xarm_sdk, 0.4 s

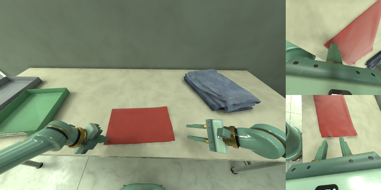R 355 -212 886, 39 67 -63, 85 0 53, 36. L 342 182 826, 25 -43 -87, 64 -60 48, 0. Base. Head 0 46. Camera 175 0 1307, 70 0 -72, 0 -100 0
right.set_servo_cartesian([355.3, -211.9, 885.7, 140.1, -34.5, 115.3])
right.set_gripper_position(280)
left.set_servo_cartesian([342.4, 182.3, 826.4, 151.0, 7.2, 43.1])
left.set_gripper_position(0)
base.move(0.0, 0.0, 0.0)
head.move(0.0, 45.7)

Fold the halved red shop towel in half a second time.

right.set_servo_cartesian([355.3, -212.1, 885.7, 140.0, -34.4, 115.5])
left.set_servo_cartesian([360.6, 178.5, 849.7, 151.3, 7.3, 43.3])
left.set_gripper_position(3)
base.move(-0.1, 0.0, 0.0)
head.move(0.0, 45.8)
